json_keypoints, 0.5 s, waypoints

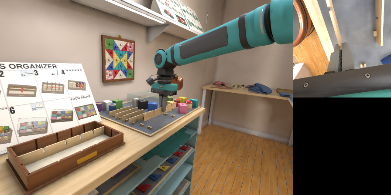R 481 -327 927, 0 0 -100, 93 -37 0, 3. Camera 365 355 1136, 27 -94 -22, -96 -28 4
{"arm": {"points": [480.5, -326.2, 1047.3, 470.1, -322.3, 927.3, 491.6, -330.8, 927.3]}}

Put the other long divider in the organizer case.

{"arm": {"points": [580.8, -148.7, 1068.7, 571.7, -145.1, 948.7, 590.6, -152.5, 948.7]}}
